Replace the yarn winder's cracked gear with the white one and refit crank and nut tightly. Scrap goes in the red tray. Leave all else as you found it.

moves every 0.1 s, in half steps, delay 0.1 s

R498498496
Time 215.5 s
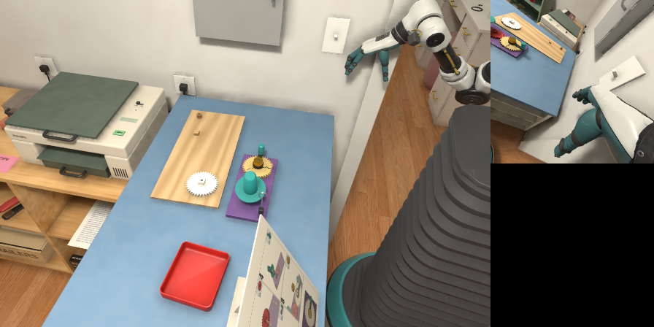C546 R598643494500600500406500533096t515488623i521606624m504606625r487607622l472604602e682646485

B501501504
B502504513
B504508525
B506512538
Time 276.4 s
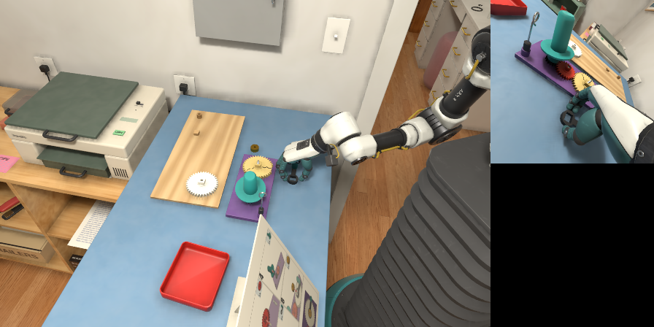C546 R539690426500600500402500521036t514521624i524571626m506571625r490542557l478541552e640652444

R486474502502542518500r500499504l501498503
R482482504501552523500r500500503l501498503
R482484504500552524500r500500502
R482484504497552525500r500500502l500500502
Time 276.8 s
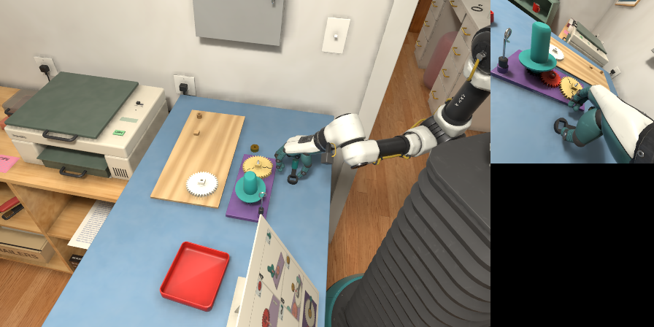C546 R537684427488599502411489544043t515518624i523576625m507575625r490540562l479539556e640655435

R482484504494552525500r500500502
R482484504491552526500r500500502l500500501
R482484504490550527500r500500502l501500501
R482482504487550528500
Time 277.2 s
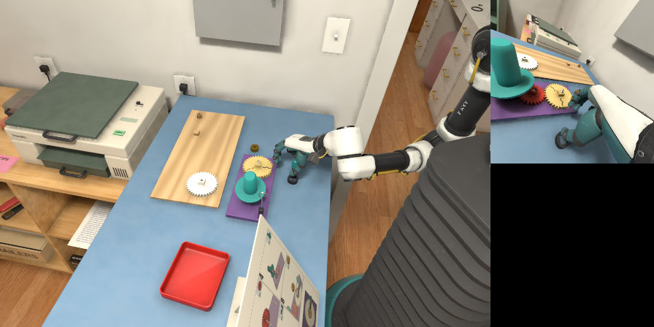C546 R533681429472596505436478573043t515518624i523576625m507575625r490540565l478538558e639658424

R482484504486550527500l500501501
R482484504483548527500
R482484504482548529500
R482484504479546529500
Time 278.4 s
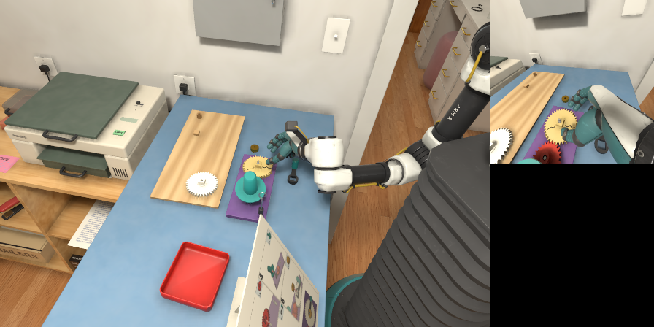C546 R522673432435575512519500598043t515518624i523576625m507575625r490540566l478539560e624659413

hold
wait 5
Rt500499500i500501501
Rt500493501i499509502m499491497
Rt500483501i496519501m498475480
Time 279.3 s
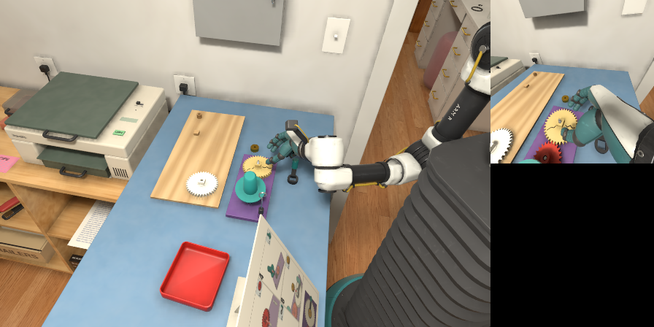C546 R522673432435575512519500598043t515518624i523576625m507575625r490540566l478539560e624659413

Rt500475500i495525499m499469459
Rt500477498i494520497m501479459
Ri495511497
Rm501500488
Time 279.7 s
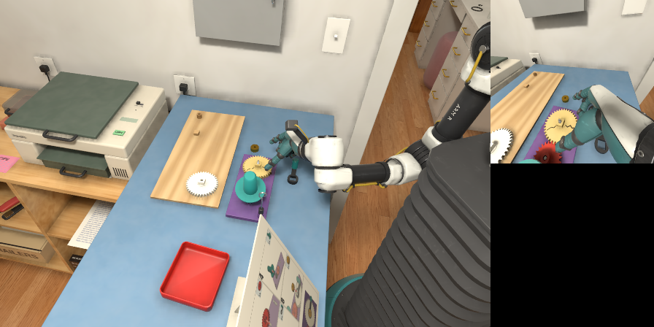C546 R522673432435575512519500598067t515491624i517604625m506544583r490540566l478539560e624659413

Rm500500494
Rm500500496
R501498498t500511501i500489501
R498502499
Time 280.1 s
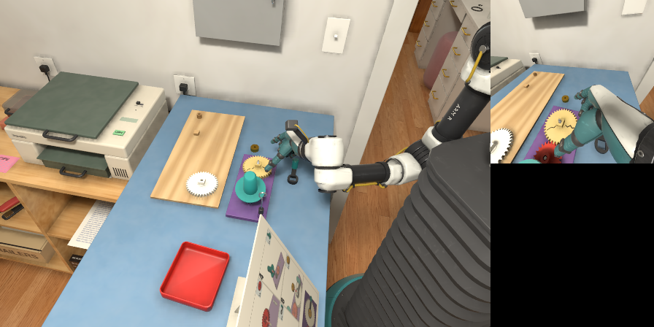C546 R522673432435575512519500598071t515488623i515605624m506544575r490540566l478539560e624659413

R494506501t500514501i500487501
R493506500t500512500i500487500
R493506500500502500500t500512500i500486500
R493506500t500513500i500488500
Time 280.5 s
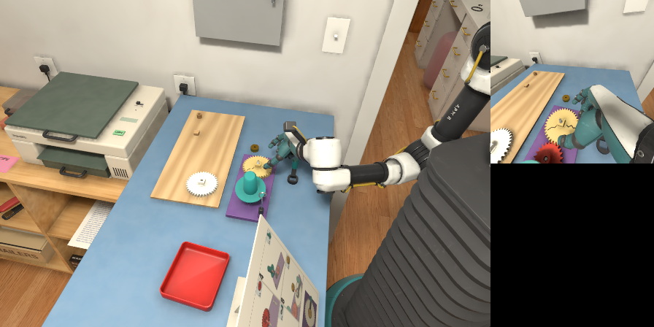C546 R521675432435575512519500598045t515505625i515587625m506544574r490540566l478539560e624659414

R493506500t500512500i500488500
R493506500t500510500i500495500
R494506501t500507500i500495500
R493506500t500502500i500496500
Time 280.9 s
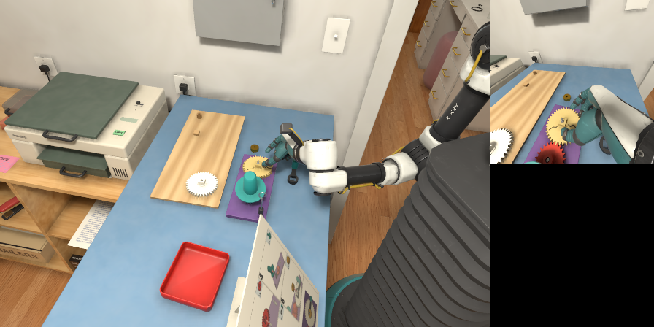C546 R519677433435575513519500598025t515519625i515575625m506544574r490540566l478539560e622659414

R493508500t500502500
R490512500501500498500t500503499i500496499m500500499
R490516500t500500499i499500500m501500500
R487518501t500505499i500495499m500500499r500500499l501500499
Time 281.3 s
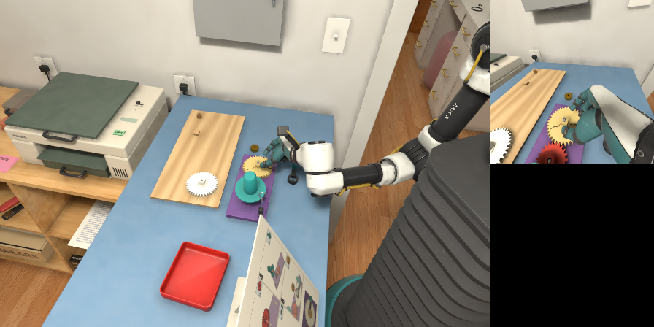C546 R518679433436576513519500598020t515522624i516571625m506543574r490540566l478539560e621659414

R486522502t500499500i500501500m500500501r500501500l501500500
R486524502t501505500i501496500m500500499r500500499l500500499
R489518502t500498501i500502501m500500501r500500501l500500501
R494508498
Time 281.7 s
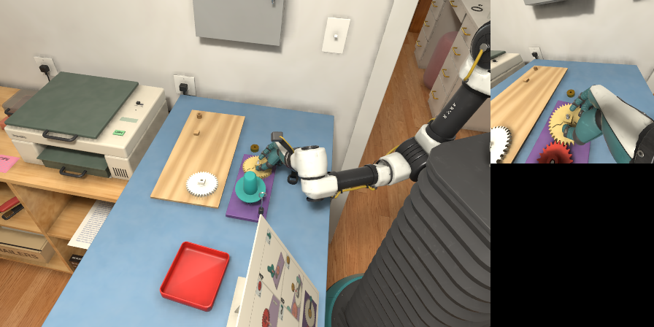C546 R515684434436576513520500598017t515525624i516569625m506543574r490540565l479539559e619658415

hold
hold
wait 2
Rt499512500i500488500
hold
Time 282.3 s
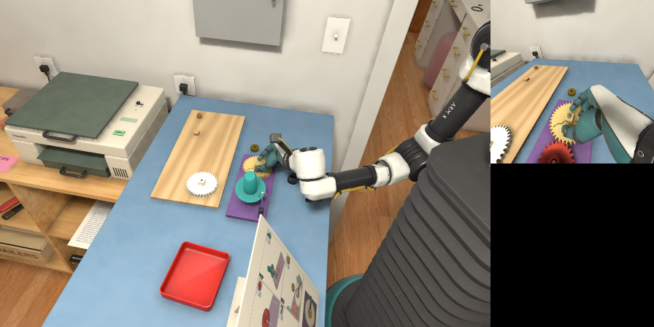C546 R514685434436576513519500598019t516523625i516571626m506543574r490540566l479539560e618658415

Rt499513500i500488500
Rt500506498i501494498m500500499r500500499l500500499
Rt500508497i502490496m500500497r500500497l500500497
Rt500511496i502488495l501500497
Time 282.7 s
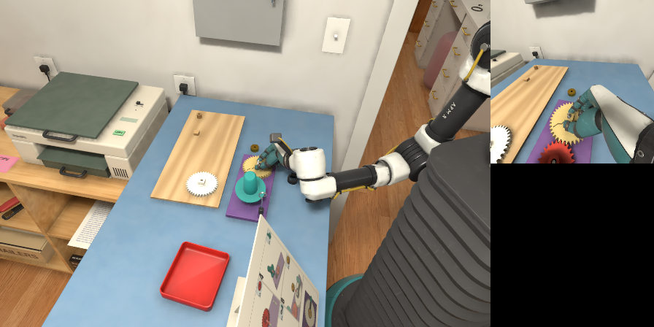C546 R514685434436576513519500598005t516532625i515562626m506543574r490540566l479539560e618658415

R501492498t500506498i501493498m500500497r500500497
R501480498m500500497r500500497l501501497
R501464498t500507498i501493498m500500497r500500497
R501450498t500507498m500500497r500500497
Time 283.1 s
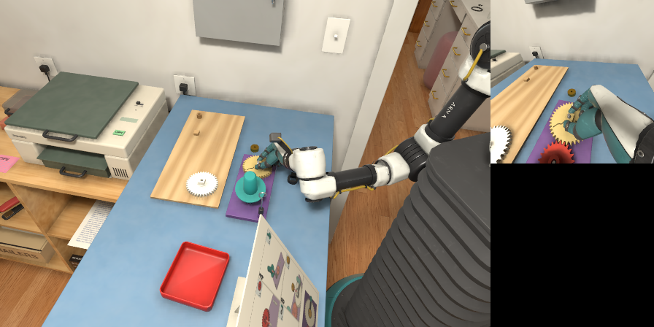C546 R514684434436576513519500598005t516532624i516561625m506544571r490540563l479539556e618658415

R501450498m500500497r500500497l500500498
R501458498m500500497l500500498
R501472498t501509497i501491497m500500497r500501498l500500498
Rt501511496i502489496m500500497r500501498l500501498
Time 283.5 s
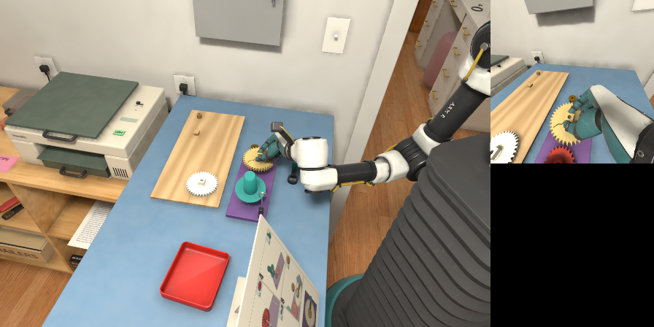C546 R514675434436576513519500598005t515532624i516561625m507544567r490540559l479540553e617658415

Rt501513496i502488496
R501496498t501515495i502486495m500501498r499501499
Rt502516495i503485495r499501499l500501499
Ri503485495
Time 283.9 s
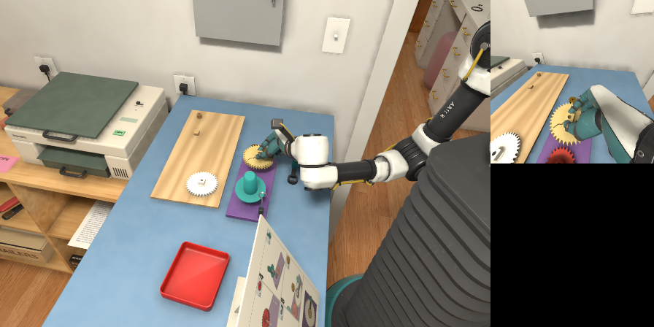C546 R514674434436576513519500598005t515532624i516560625m507544564r490541557l479541552e616658415

Rr500501499
Rm500500499r500502499
hold
R498496499500498500500
R482488502500488500500
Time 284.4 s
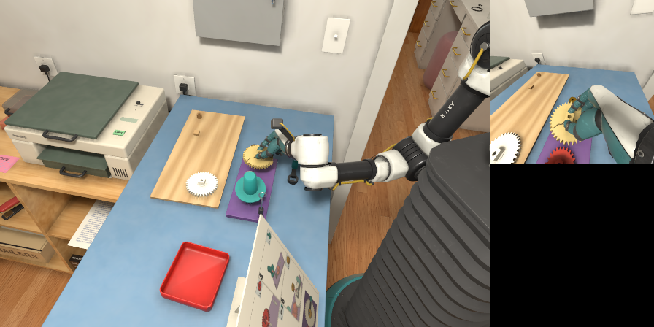C546 R514674434436576513519500598005t515533624i517561625m507545562r490543556l478542551e616658415

R458476504501476498500
R427466495500462497500
R409460479500452497500
R404462456501446496500
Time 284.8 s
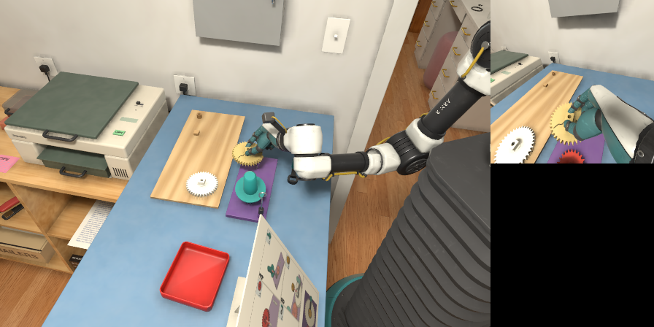C546 R504670433436577500500500600005t515533624i517561625m507545562r490543556l478542551e612657419

R409466435501446496500
R417472416501450496500t503515495
R424478404501452498500
R433484398501454498500
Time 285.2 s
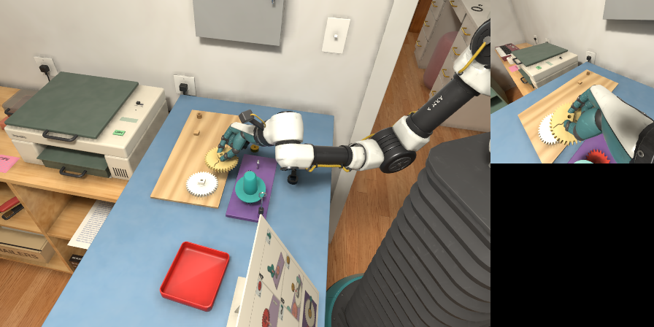C546 R486664419442579478465500594005t516533624i517561625m507545562r490543556l478542551e600653417

R441490394501454498500
R447492388501456498500
R455496384501456498500
R461500382502456497500
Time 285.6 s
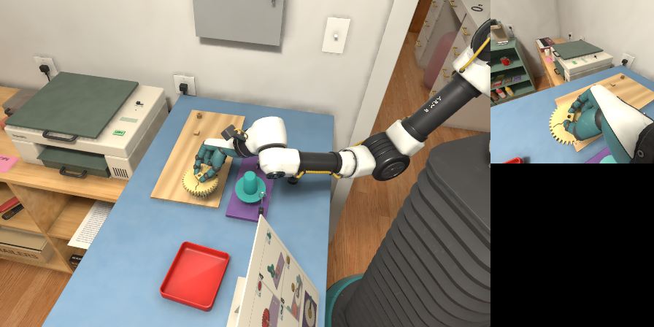C546 R474663398453580463438500579005t516533624i517561625m507545562r490543556l478542551e590648406

R468504379502454497500
R478508379503454500500
R488514376503452500500
R502520376503450500500
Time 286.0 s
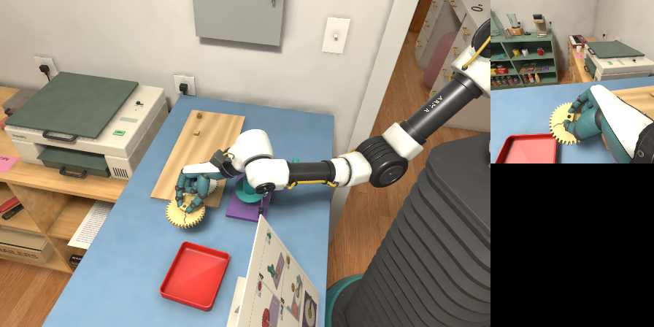C546 R468664377466582453419500559005t516533624i517561625m507545562r490543556l478542551e583642395

R515526383504448498500
R534534394504446498500
R548536409503448500500
R550530437503458500500t503515495
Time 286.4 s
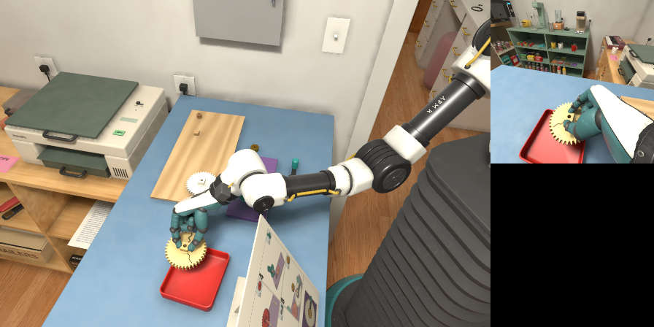C546 R472671352487583446403500523005t516533624i517561625m507545562r490543556l478542551e581638388

R542522461501470498500
R524510483500484500500
R512502494
hold
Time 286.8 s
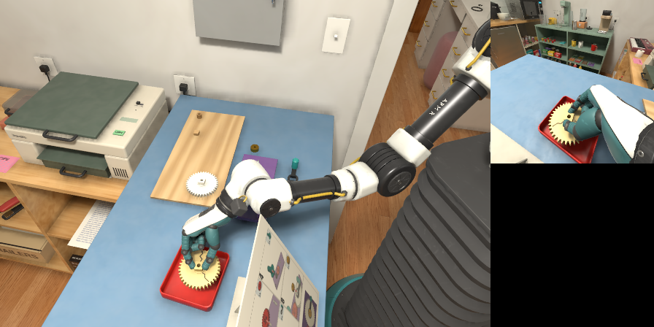C546 R479675345497584446400499505005t518533624i517561625m507545562r490543556l478542551e583640386

hold
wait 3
R506496499
hold
hold
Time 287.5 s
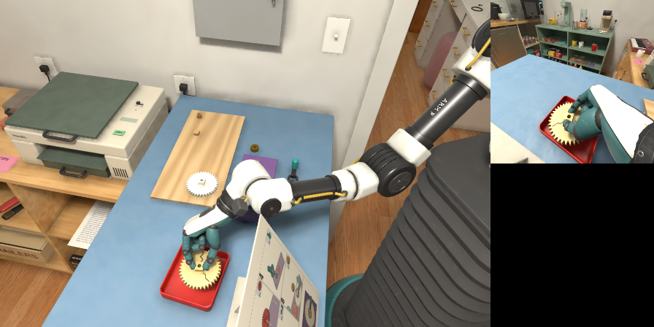C546 R479675345497584446400500505005t518533624i517561625m507545562r490543556l478542551e584640386

hold
R494514505
R485530511
R486546512
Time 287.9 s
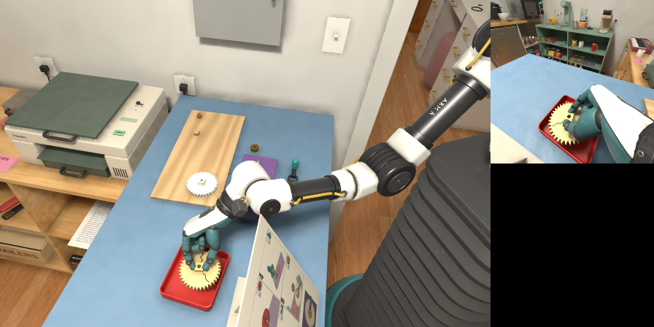C546 R478678345497584446400500505005t518533624i517561625m507545562r490543556l478542551e584640387

R494546505500500500500
R502540501
R503524500
R504510498
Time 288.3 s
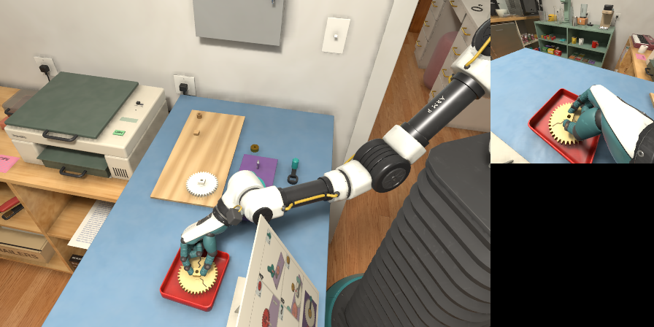C546 R477687347497584446400500505005t518533624i517561625m507545562r490543556l478542551e581638388

R503502500
hold
hold
hold
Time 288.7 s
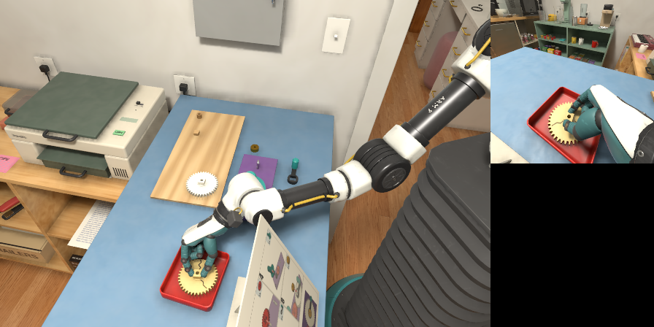C546 R477688347497584446400500505005t518533624i517560625m507545562r490543556l478542551e581638388

Rt500508498i500492498
R502494497t501500500i500499500
Rt500498500i500502500
R503490500t501496500i501504500
R503474502t499491500i500510500m500500502r500499502l500499501
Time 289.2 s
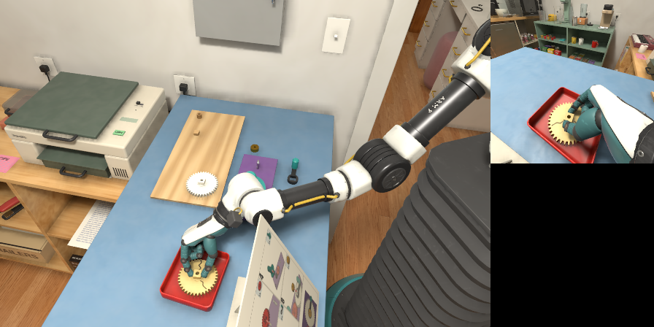C546 R477688347497584446400500505008t517531624i516562626m507545562r490543556l478542551e581638388

R503456510t498490500i499510500m500499507r500496504l501497503
R502446528498502499500t498493500i499507500m500498508r500499505l500499504
R502446553i499502500m500499507r500499503l500499503
R499456580496502499500t499500500m499500505r500501505l500499506
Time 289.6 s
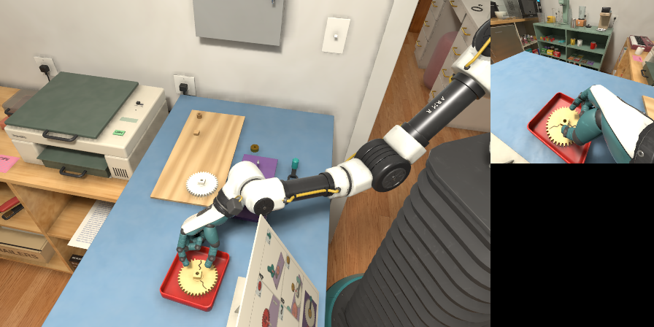C546 R477680351497584445400500506021t516521624i516572626m507543569r490541560l478540554e582639390

R499468602494504501500m499501504
R499478612494504501500
R499482615494504501500r500500502
R498484614494504501500
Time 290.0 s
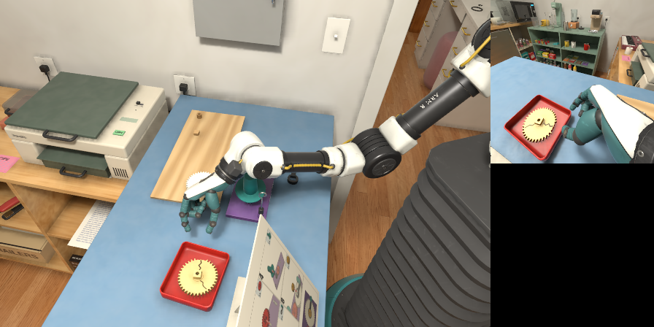C546 R476674371495582442400500509021t515522624i516572626m506544574r490541564l478539559e582643403

R498490614493504500500r500499501
R499492612493504500500r500499501
R499496615494506501500
R499500615494506501500
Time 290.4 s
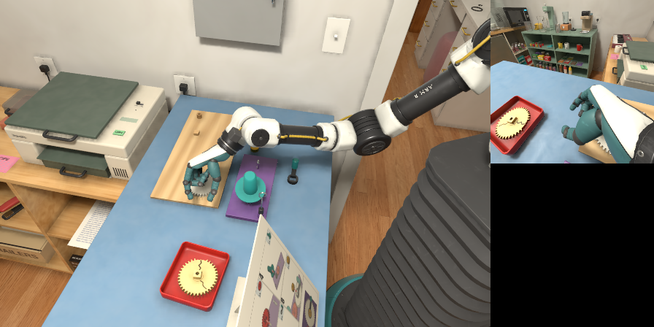C546 R475673394493579439401500512021t515522624i516572626m506544574r490540566l478539559e583643422

R498502614494504501500
R499504608494504501500
R498506599496504502500
R500506576496504502500
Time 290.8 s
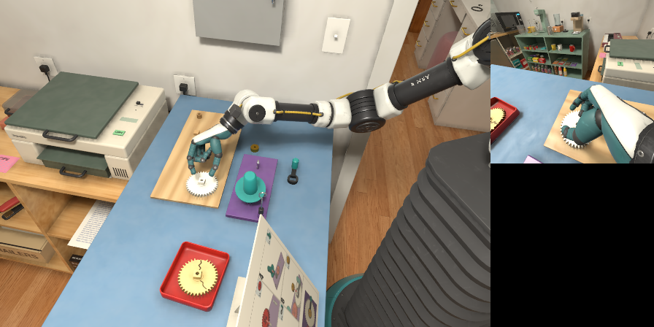C546 R474674417491576436401500515021t515522624i516572626m506544574r490540566l478539559e584639439

R501502550497504500500
R503500524
hold
hold
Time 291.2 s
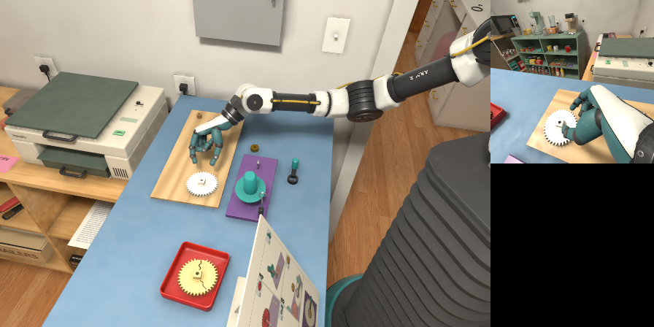C546 R473675426489575435401500517021t515522624i516572626m506544574r490540566l478539559e584635446

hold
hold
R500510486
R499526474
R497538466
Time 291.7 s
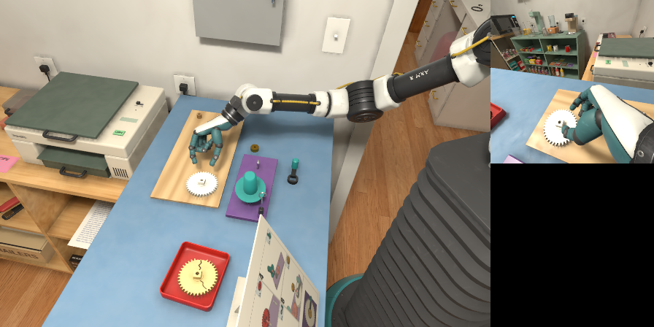C546 R473676425489576435401500517021t515522624i516572626m506544574r490540566l478539559e583636445

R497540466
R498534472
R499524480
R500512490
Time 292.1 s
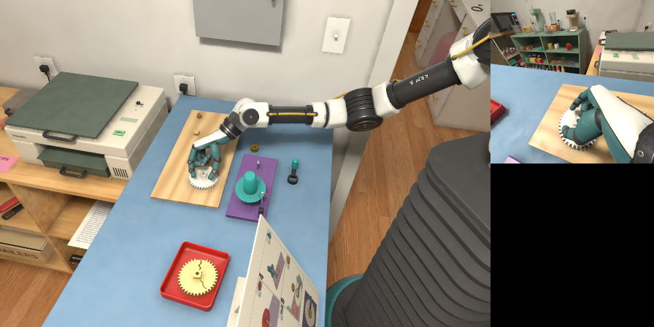C546 R472684419489575435401500517021t515522624i516572626m506544574r490540566l478539559e582637438

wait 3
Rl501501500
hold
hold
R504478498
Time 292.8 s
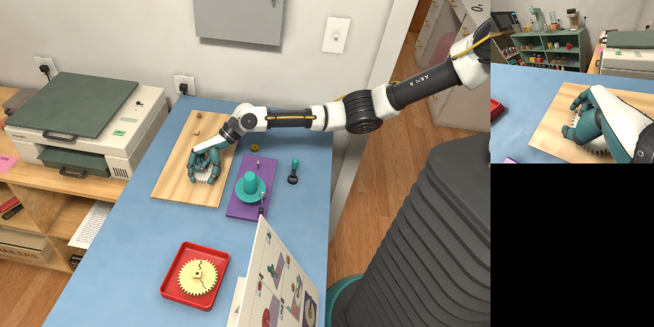C546 R472686418489576435401500517021t515522624i516572626m506544574r490540566l479539559e581638437

R505462503l500500501
R506452529
R510458559
R512464583
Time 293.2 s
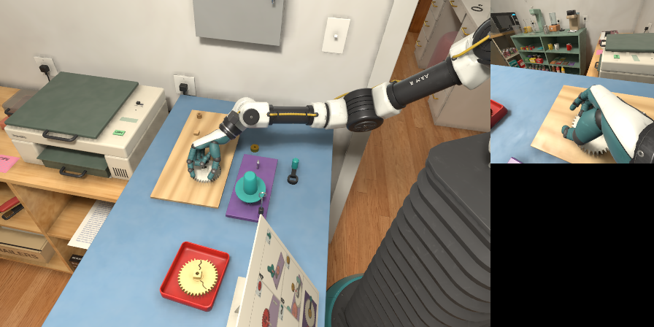C546 R472681420489576435401500517021t515522624i516572626m506544574r490540566l479539560e582637440

R515472586
R512478570
R508482547
R505488521
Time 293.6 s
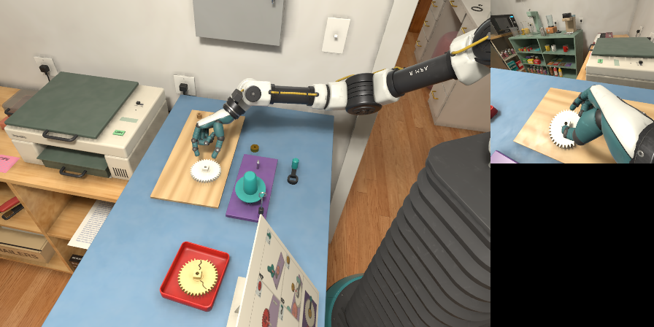C546 R474676436489575435401500517021t515522624i516572626m506544574r490540566l479539560e583632451

hold
hold
hold
R503496500
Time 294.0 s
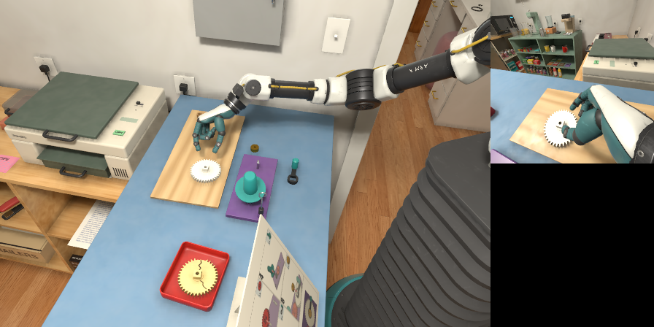C546 R474675439489575435401500517021t515522624i516572626m506544574r490540566l479539560e583631453

hold
hold
R502512487
R501528474
R500540466
